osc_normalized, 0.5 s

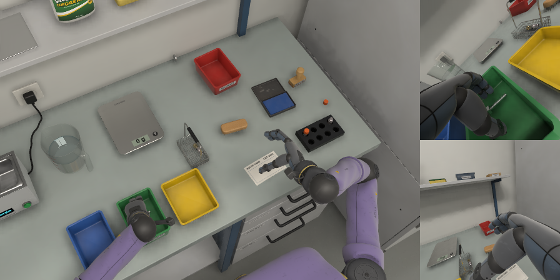R 483 -201 308, 58 52 -63, 72 -68 11, 83, tips 17 -11 104, 26 92 107, 7 92 107. L 572 153 46, -1 0 -100, -100 8 1, 58, tips 17 -4 106, 26 -77 107, 7 -77 107. Camera 78 245 1393, 41 -26 -87, -49 -87 4

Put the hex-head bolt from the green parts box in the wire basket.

[0.000, 0.000, 0.000, 0.000, 0.000, 0.000, -1.00, 0.000, 0.000, 0.000, 0.000, 0.000, 0.000, 0.000, 0.000, 0.000, 0.005, -0.012, -0.005, 0.000, 0.000, 0.000, -0.40, 0.000, 0.000, 0.000, 0.000, 0.000, 0.000, 0.000, 0.000, 0.000]
